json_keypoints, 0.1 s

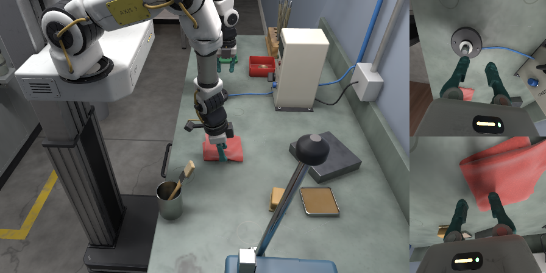R 397 -152 40, 21 0 -98, -2 100 0, 38. L 399 200 124, 1 0 -100, 100 3 1, 30. Camera 388 -832 704, -5 75 -67, 100 6 -1
{"right": {"points": [371.5, -152.3, 157.4, 397.5, -181.1, 40.2, 396.3, -122.8, 40.1]}, "left": {"points": [398.5, 199.6, 244.2, 424.0, 200.8, 124.4, 374.5, 199.4, 124.1]}}

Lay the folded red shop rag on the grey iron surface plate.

{"right": {"points": [372.4, -153.9, 139.2, 398.5, -182.7, 21.9, 397.4, -124.4, 21.9]}, "left": {"points": [398.7, 199.5, 244.1, 424.1, 200.6, 124.2, 374.6, 199.2, 124.0]}}
